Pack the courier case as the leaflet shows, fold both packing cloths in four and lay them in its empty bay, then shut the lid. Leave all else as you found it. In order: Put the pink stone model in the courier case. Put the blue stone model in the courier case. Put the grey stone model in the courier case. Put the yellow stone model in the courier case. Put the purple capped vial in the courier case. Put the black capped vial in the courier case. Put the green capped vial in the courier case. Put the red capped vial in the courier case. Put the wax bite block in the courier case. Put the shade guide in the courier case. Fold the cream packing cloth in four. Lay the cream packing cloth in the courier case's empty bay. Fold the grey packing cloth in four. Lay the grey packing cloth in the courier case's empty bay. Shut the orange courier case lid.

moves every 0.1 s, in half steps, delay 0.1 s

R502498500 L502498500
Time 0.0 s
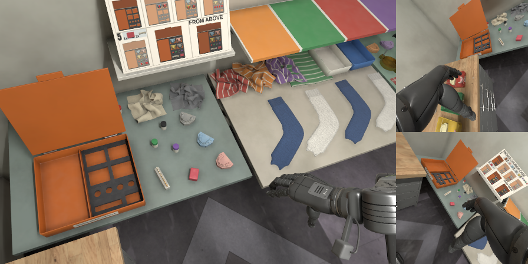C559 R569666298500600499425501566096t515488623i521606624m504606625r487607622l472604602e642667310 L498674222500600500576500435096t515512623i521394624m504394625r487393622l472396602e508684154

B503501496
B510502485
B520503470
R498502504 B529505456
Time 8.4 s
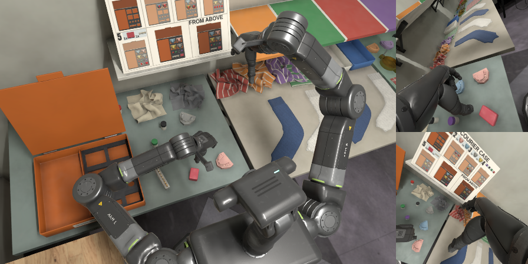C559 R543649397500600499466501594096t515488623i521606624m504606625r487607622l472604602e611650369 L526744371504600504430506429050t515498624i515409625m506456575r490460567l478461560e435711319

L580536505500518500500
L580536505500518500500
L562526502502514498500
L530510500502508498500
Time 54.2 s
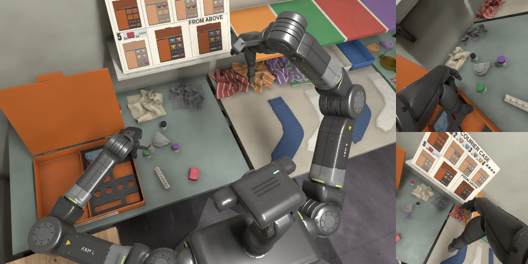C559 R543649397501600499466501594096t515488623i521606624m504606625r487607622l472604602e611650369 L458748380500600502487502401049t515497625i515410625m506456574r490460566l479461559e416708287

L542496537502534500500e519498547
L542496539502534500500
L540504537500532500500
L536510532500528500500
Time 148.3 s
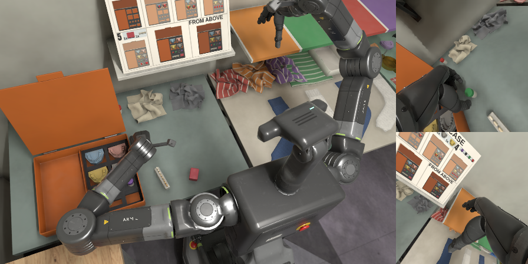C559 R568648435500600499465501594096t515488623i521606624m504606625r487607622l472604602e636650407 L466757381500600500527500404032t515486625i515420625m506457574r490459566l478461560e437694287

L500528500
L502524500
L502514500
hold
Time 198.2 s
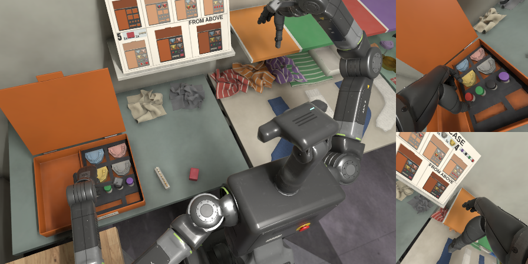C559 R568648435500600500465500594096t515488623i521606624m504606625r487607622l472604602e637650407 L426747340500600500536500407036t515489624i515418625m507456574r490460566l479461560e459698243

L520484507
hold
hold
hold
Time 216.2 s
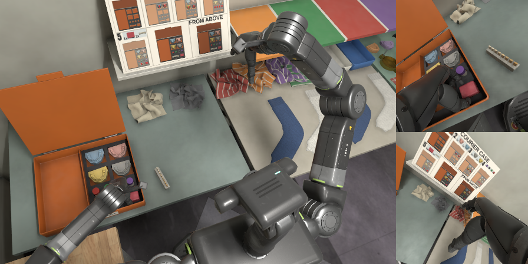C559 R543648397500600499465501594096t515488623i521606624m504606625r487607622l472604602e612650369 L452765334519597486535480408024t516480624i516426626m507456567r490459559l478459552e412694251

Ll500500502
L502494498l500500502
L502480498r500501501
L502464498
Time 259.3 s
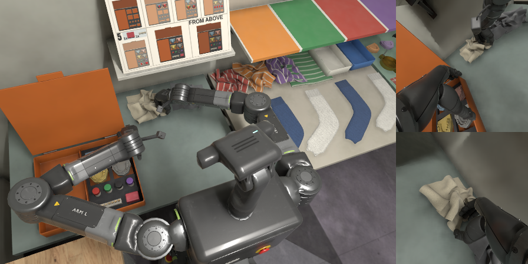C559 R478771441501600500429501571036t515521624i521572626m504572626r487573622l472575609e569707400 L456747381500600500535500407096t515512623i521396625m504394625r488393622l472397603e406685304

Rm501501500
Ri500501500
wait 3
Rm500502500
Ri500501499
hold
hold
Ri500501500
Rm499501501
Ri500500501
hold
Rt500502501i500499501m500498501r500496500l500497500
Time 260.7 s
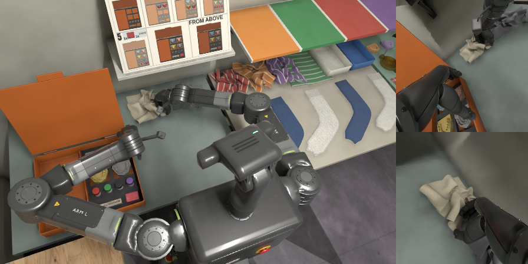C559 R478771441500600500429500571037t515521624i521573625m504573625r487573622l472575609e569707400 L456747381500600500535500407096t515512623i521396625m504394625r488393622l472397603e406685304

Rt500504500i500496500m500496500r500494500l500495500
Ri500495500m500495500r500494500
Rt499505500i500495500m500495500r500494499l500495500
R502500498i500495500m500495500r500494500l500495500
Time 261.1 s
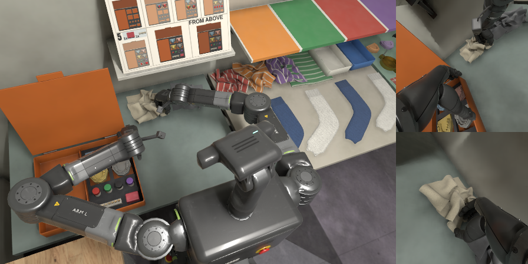C559 R478771441500600500429500571030t516524624i521569625m504569625r487567622l472571609e569707400 L456747381500600500536500407096t515512623i521396625m504394625r488393622l472397603e406685304

Rt500503500i500495500m500496500r500494500l500495500
Rt500504500i500495500m500495500r500495500l500495500
Rt500505500i500495500m500496500r500494500l500494500
Ri500494500m500496500r500494500l500494500
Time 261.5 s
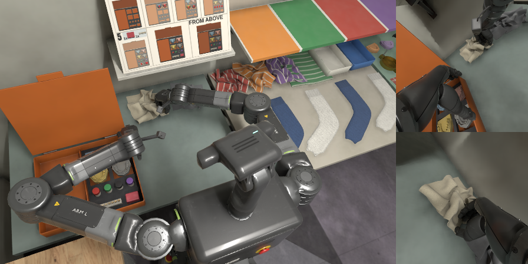C559 R478771441500600500429500571020t515528624i521564626m504563625r487560622l472564609e569707400 L456747381500600500535500407096t515512623i521396625m504394625r488393622l472397603e406685304

Rt500505500i500494500m500496500r500494500l500494500
Rt500505500i500494500m500496501r500494500l501494500
Rt500505500i500494500m500496501r500494500l501494500
Rt500505500i500494500m500496501r500494500l500494500
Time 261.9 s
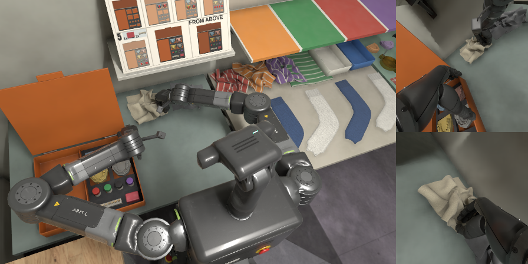C559 R478771441500600500429500571008t515534625i521557626m504558625r487553622l472557609e569707400 L456747381500600500535500407096t515512623i521396625m504394625r488393622l472397603e406685304

Rt500505500i500493500m500495500r500495499l500494500
Rt500505500i500493499m500495500l500495500
Rt500505500i500493499m500494500
Rt500506500m500495500
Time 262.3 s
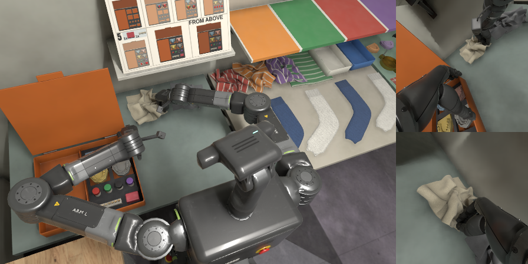C559 R478771441500600500429500571000t515539625i521551626m504552625r487547621l472550610e569707400 L456747381500600500536500407096t515512623i521396625m504394625r488393622l472397603e406685304

Rt500507500i500497499m500495500
Rt500508499
Rt501507497m500498499
Rt501513495i499493497m501497498
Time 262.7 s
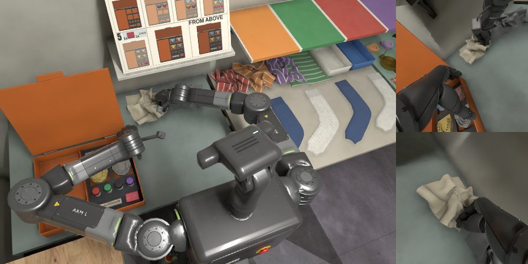C559 R478771441500600500429500571000t514541626i521550626m504547626r487547621l472549610e569707400 L456747381500600500536500407096t515512623i521396625m504394625r488393622l472397603e406685304

Rt502515495i499491497m501496498
hold
hold
hold
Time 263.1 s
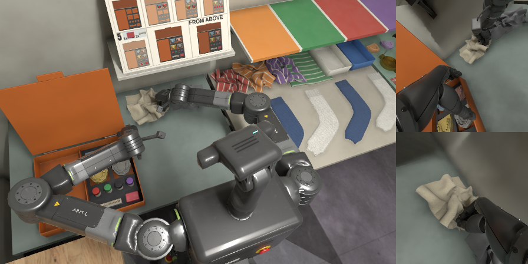C559 R478771441500600500429501571000t514545625i522550626m504547626r487547621l472549610e569707400 L456747381500600500535500407096t515512623i521396625m504394625r488393622l472397603e406685304

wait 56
R502494498
R502488498
R502482500
R502478500
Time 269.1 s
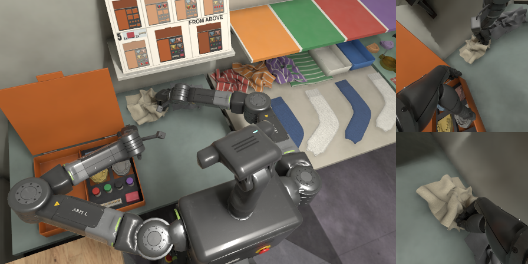C559 R478770441501600500429501571000t514545625i522551626m504547626r487547621l472549610e569706400 L456747381500600500535500407096t515512623i521396625m504394625r488393622l472397603e406685304

R502478500
R502482498
R502488498
Rt501500500i499498499m500501500r500502500l500501500
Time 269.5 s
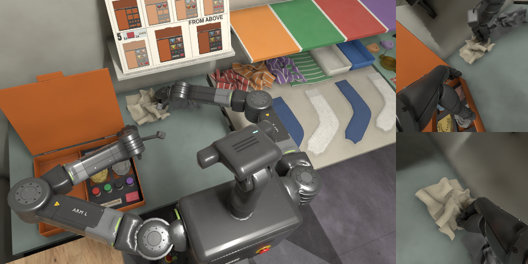C559 R478766441500600500429501571000t514545625i522551626m504547626r487547621l472549610e569704401 L456747381500600500535500407096t515512623i521396625m504394625r488393622l472397603e406685304

Rt501499500i499500500m500503500r500504500l500504500
hold
hold
Rt500500499i499497499m500501500
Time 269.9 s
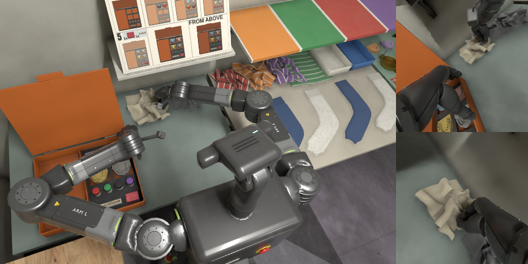C559 R478766441500600500429501571000t515543625i522553626m504549626r487551621l472553609e569704401 L456747381500600500536500407096t515512623i521396625m504394625r488393622l472397603e406685304

Rt500501499
Rt501502499
Rt501506498i499496498m500500499
hold
Rt501507498i499495498m500499499
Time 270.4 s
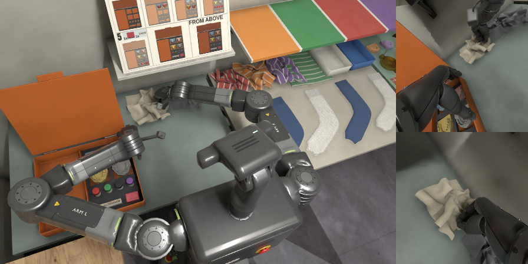C559 R478766441501600500429501571000t514543624i521552626m504549625r487551621l472553610e569704401 L456747381500600500536500407096t515512623i521396625m504394625r488393622l472397603e406685304

Rt502509497i500494498
Rt502509497i500493498
Rt502508498i500494498
Rt501506498i499494498
Rt501505498i499495498
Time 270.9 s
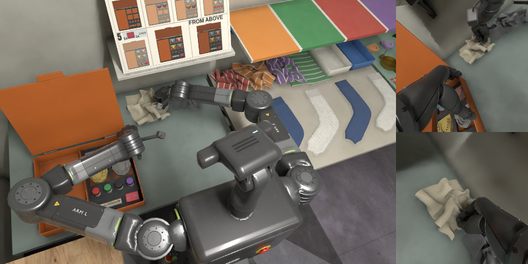C559 R478766441501600500429501571000t514545624i522552626m504550625r487551621l472553610e569704401 L456747381500600500535500407096t515512623i521396625m504394625r488393622l472397603e406685304

Rt501504498
Rt501505498
Rt502507498i499494498
Rt502508497
hold
Rt501507498i499495498
Rt501505498m500499500
R502496496500504500500t501497500i500503500m500507501r500507501l499507501
R505496492502508502500t501484501i500514501m500513501r500512501l499515500
R505494490502510502500t501478501i500517501m500517501r500516500l500516500
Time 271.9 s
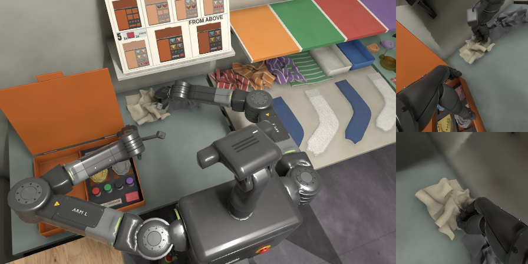C559 R478766441501600500430501571000t514544624i522552626m504550625r487552621l472554610e569704401 L456747381500600500535500407096t515512623i521396625m504394625r488393622l472397603e406685304

R505494492500510500500i499517499m500517500r501511499l501514499
R505494492500510500500r500510500l501509499
R505496490502510500500r500507500
R505496492502510502500i500502500
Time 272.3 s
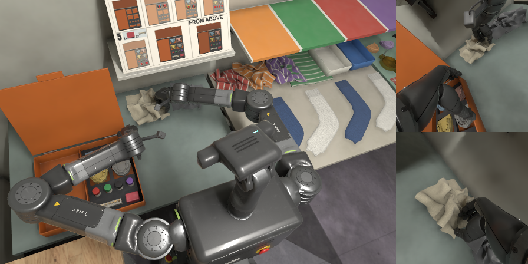C559 R478765439500600500435500576032t515523625i521570625m504570626r488568621l472572609e570703401 L456747381500600500535500407096t515512623i521396625m504394625r488393622l472397603e406685304

R505496492500510502500l500501500
R504498494500510500500
R504498494502508500500
R502500494502508502500
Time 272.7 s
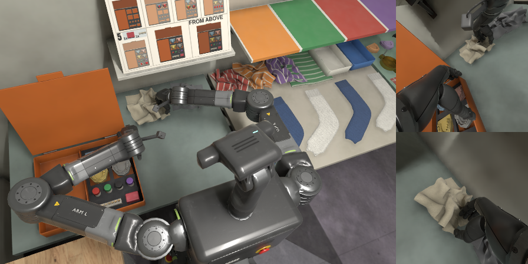C559 R479765438499600501441499581035t515522625i521572625m504572625r487573621l472575609e570703401 L456747381500600500536500407096t515512623i521396625m504394625r488393622l472397603e406685304

R504502494502510502500
R504502494502510500500
R502502494502508500500
R502506496502506502500
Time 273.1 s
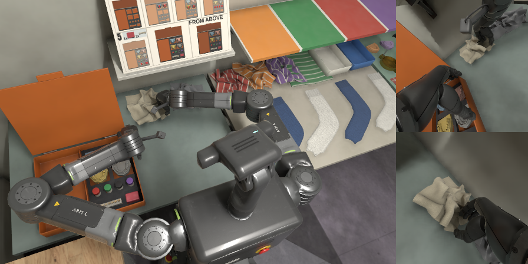C559 R479766437498600503447497585035t515522625i521572625m504572625r487573621l472575609e570703401 L456747381500600500536500407096t515512623i521396625m504394625r488393622l472397603e406685304

R502510496500504502500
R502514498500502500500
R502516498
R504516498
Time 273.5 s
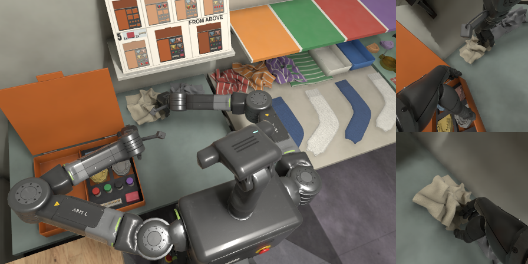C559 R479768437498600503450496586035t515522625i521572625m504572625r487573621l472575609e569705401 L456747381500600500536500407096t515512623i521396625m504394625r488393622l472397603e406685304

R504512500
R504508500
R502506498
hold
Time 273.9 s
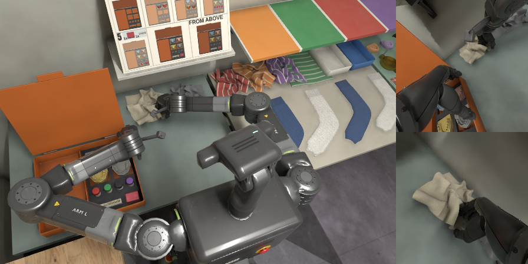C559 R479771437498600503450496586035t515522625i521572625m504572625r487573621l472575609e569706400 L456747381500600500535500407096t515512623i521396625m504394625r488393622l472397603e406685304

Rt500499499
hold
hold
Rm500501500
hold
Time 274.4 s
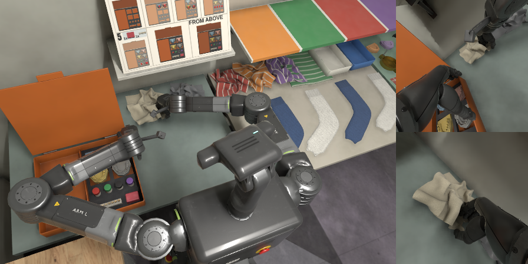C559 R479771437498600503450496586036t515521624i521572625m504572625r487573621l472575609e569706400 L456747381500600500535500407096t515512623i521396625m504394625r488393622l472397603e406685304

Rt500500501
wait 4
Rt501499500
Rt500503500i500496500m500498501r500497500l500496500
Rt500505500i500495500m500496500r500495500l500495500
Ri500495500m500495500l500495500
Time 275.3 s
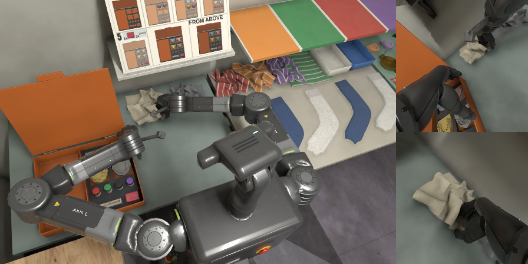C559 R479771437498600503450496586034t515522624i521571625m504572625r487572621l472573609e569706400 L456747381500600500536500407096t515512623i521396625m504394625r488393622l472397603e406685304

Rt501502500i500499500m500499500r500494500l500495500
Rt501507499i500497500m500498500r500494500l500495500
Rt501511498i500495499m500498500
Rl500497500
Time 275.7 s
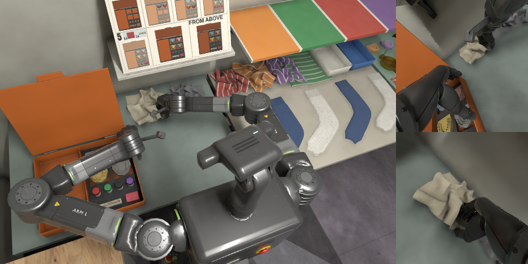C559 R479771437498600503449496586026t515526624i521567625m504568625r487564621l472567609e569706400 L456747381500600500536500407096t515512623i521396625m504394625r488393622l472397603e406685304

Rt501508498i500495499m500497500r500498500l500497500
R504502498r500498500
Rt499500500i500499500r500497500l500498500
Rt499498501l500498500
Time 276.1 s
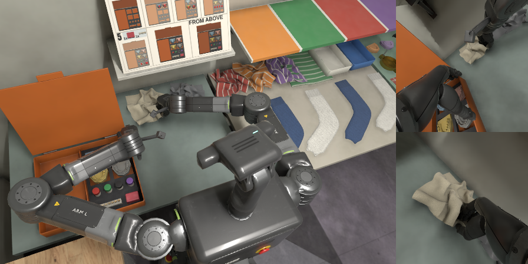C559 R479771437498600503450496586012t516536622i521561624m504565624r487562621l472563609e569706400 L456747381500600500535500407096t515512623i521396625m504394625r488393622l472397603e406685304

Rt499497501
Rt500502500i500498500m500498500r500499500
Rt501505499i500497500
Rm500498500r500499500l501499500
Rt500504499i500497499m500498500r500498500l501498500
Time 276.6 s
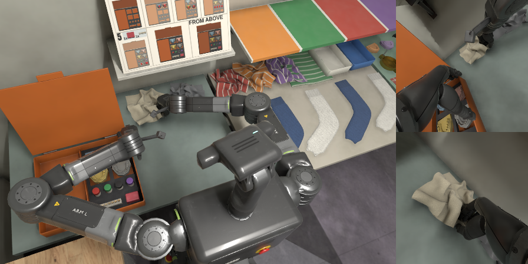C559 R479771437498600504450496586010t516537623i521560625m504563624r487559621l472562609e569706400 L456747381500600500535500407096t515512623i521396625m504394625r488393622l472397603e406685304

Rt500503499m500498500
Rr500498500l500498500
hold
Ri500499500
hold
Rt500502500
Rm500499500
Ri500499500
Rt500502499m500498500r500499500l500499500
Ri500498499
Rt499502499
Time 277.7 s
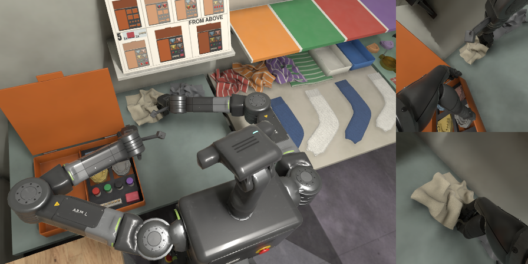C559 R479771437498600503450496586005t516540622i521557624m504561624r487557621l472559609e569706400 L456747381500600500536500407096t515512623i521396625m504394625r488393622l472397603e406685304

Ri500498500
hold
hold
Rt500502500
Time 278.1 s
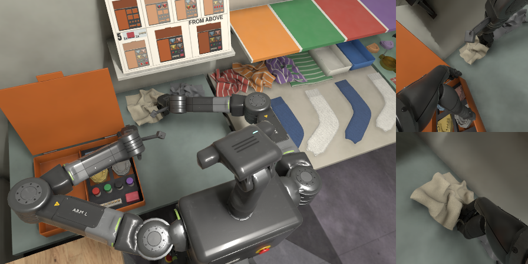C559 R479771437498600503450496586003t516540622i521556624m504560624r487556621l472558609e569706400 L456747381500600500535500407096t515512623i521396625m504394625r488393622l472397603e406685304

hold
Rm500498501r500499500l500499500
hold
Rt499500500
Rt499499501r500499500l500499500
Rt499498501i500500501
Rt500497501r500499500
Rr500499500l500499500
Rr500498500
Rl500499500
Ri500501500
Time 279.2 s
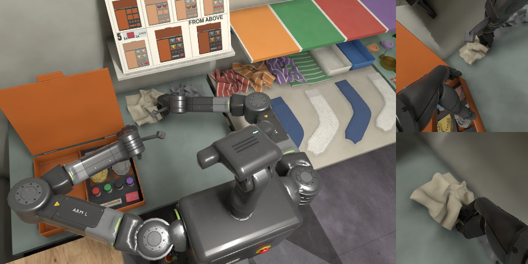C559 R479771437498600504450496586005t516537623i521556625m504558625r487553621l472556609e569706400 L456747381500600500535500407096t515512623i521396625m504394625r488393622l472397603e406685304

hold
Rt500499501
hold
hold
Rl500499500
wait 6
Rt500503499i500499500m500499500
Rt500507498i500497499m500498500
Rt500510497i500495499m500497500
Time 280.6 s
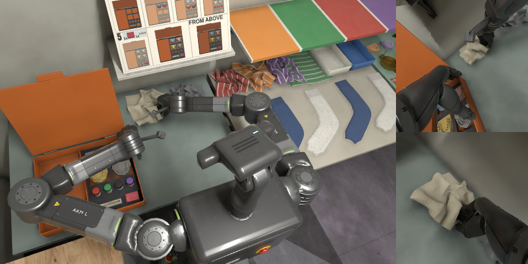C559 R479771437498600503450496586005t516537624i521556625m504558624r487552621l472554609e569706400 L456747381500600500536500407096t515512623i521396625m504394625r488393622l472397603e406685304

hold
Rt500507498i500496499r500499500
Rm500498500l500499500
Rt500507498i500495499
Ri499495498r500499500
Rr500499500l500499500
Rt500508497i499495498m500498499
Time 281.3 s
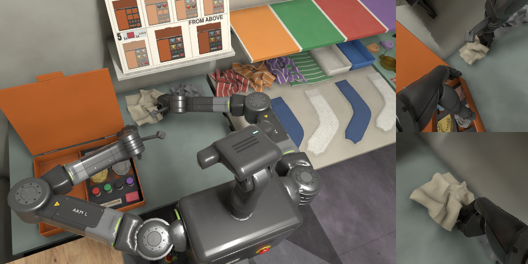C559 R479771437498600504450496586000t515540624i521555625m504556625r487551621l472553609e569706400 L456747381500600500536500407096t515512623i521396625m504394625r488393622l472397603e406685304

Rr500499500
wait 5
R504498498
R504494500
R504490500
R502486498t501507498
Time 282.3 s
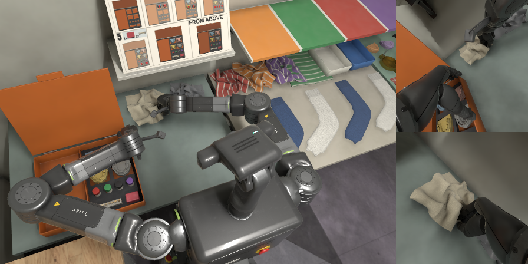C559 R479771437498600503450496586000t515541623i521555625m504555624r487550621l472553609e569706400 L456747381500600500535500407096t515512623i521396625m504394625r488393622l472397603e406685304

R502484498
R502486498
hold
R502496498
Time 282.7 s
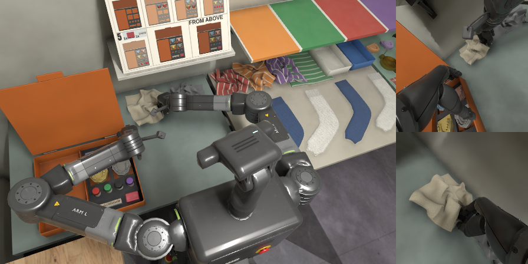C559 R479768437498600503450496586000t515542623i521555625m504555624r487550621l472553609e569705401 L456747381500600500535500407096t515512623i521396625m504394625r488393622l472397603e406685304

hold
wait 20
R506486498
R510476499
R514472501
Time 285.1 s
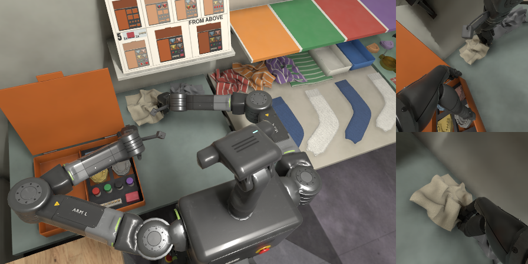C559 R479768437498600503450496586000t515542623i521555625m504555624r487550621l472553609e570704401 L456747381500600500535500407096t515512623i521396625m504394625r488393622l472397603e406685304

R518476499
R526480500500498500500
R532486498500496500500
R536488498500494500500
